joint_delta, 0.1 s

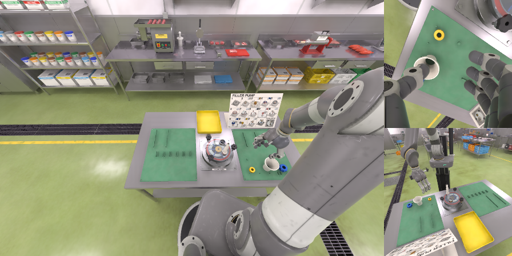R joints 3 22 -6 119 -9 46 -76, 515 -64 224, -1 0 -100, 60 80 0, 65, tips 0 -45 175, 30 43 178, 0 43 178, -30 43 178. Torso joints 905. Base. Camera 8 188 910, 55 25 -80, 41 -91 0

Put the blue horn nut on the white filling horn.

R539534491469509496475501t500500500i500500500m500500500r500500500 B500500500
